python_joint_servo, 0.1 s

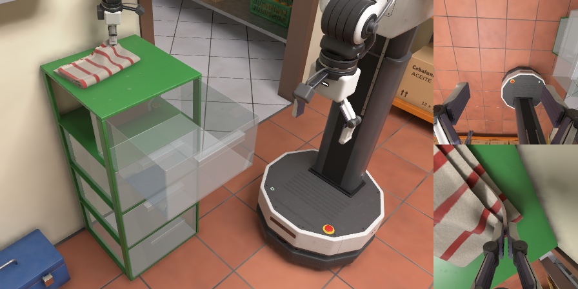R joints 106 35 52 -30 -48 13, 603 -642 935, -4 -24 -97, -46 -85 23, 4. L joints 127 0 67 0 -60 0, 680 247 1112, 0 0 -100, 0 -100 0, 96. Torso joints 752. Camera 1257 534 1580, -54 -53 -65, -72 69 4
right.servo_j([1.854, 0.613, 0.914, -0.521, -0.846, 0.228])
right.gripper.move(0.004)
left.servo_j([2.212, 0.001, 1.169, -0.001, -1.039, 0.000])
left.gripper.move(0.096)
torso.move(0.752)

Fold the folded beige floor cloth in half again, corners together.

right.servo_j([1.850, 0.627, 0.929, -0.517, -0.824, 0.210])
right.gripper.move(0.022)
